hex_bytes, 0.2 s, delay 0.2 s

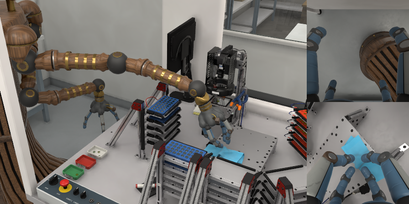R 317 990 1364, 44 87 -23, -73 50 47, 30, tips 0 -25 179, 25 0 178, 0 25 178, -25 0 178. L -342 1264 1940, 0 100 0, 23 0 -97, 195, tips 0 110 179, 110 0 179, 0 -110 179, -110 0 179. Camera 1950, 0 49 87, 100 1 0

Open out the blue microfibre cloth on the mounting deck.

7F87F37F1800800800D83800800800800800800800800800800800800800800800800800800000800800800800800800800800800800800800
